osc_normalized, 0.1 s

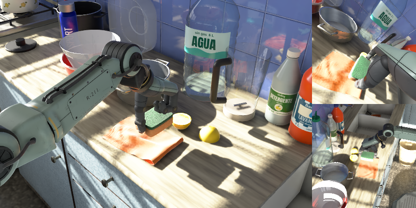R 514 90 88, 0 -1 -100, 100 6 0, 55, tips 19 6 148, 19 106 150, 8 52 87, -13 49 77. Camera -19 -455 643, 58 59 -55, 71 -70 0

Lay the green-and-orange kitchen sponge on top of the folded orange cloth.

[-0.030, 0.065, -0.016, 0.006, -0.004, 0.009, 0.31, 0.000, 0.000, 0.000, 0.000, 0.000, 0.000, 0.000, 0.000, 0.000, 0.000, 0.000, 0.000]
